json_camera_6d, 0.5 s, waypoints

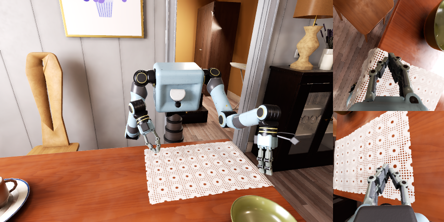R -44 185 806, 42 89 -16, -90 43 2, 0. L 389 237 678, -8 99 -7, -79 -10 -60, 0. Camera 527, 2 -92 -38
{"right": {"position": [-0.044, 0.185, 0.806], "rotation": [-0.086, -0.134, -0.987, -0.904, 0.428, 0.021], "gripper": 0.000}, "left": {"position": [0.389, 0.237, 0.678], "rotation": [0.602, -0.011, -0.798, -0.795, -0.102, -0.598], "gripper": 0.000}}

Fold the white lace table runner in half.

{"right": {"position": [-0.035, 0.185, 0.809], "rotation": [-0.080, -0.128, -0.989, -0.902, 0.431, 0.018], "gripper": 0.000}, "left": {"position": [0.389, 0.237, 0.678], "rotation": [0.581, -0.012, -0.813, -0.810, -0.102, -0.577], "gripper": 0.000}}
